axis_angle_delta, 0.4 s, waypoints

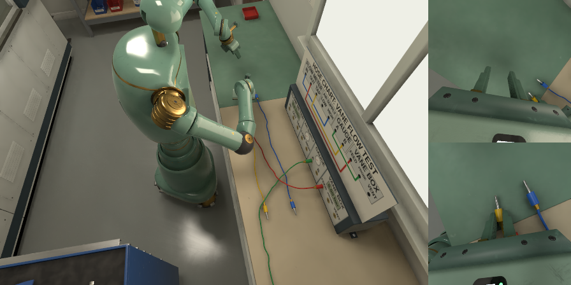R 412 73 837, 11 48 -87, 98 -22 0, 14. L 413 282 969, 38 18 -91, 42 -91 0, 38. Base. Camera 200 -803 1813, 1 54 -84, 99 -14 -8

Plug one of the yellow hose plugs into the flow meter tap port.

right position: 0.7 -2.1 3.0; rotation: 0.01 0.00 -1.00 10.3; gripper: 0.0
left position: 0.0 0.1 0.1; rotation: 0.35 0.05 -0.93 0.5
base: 0.0 0.0 0.0
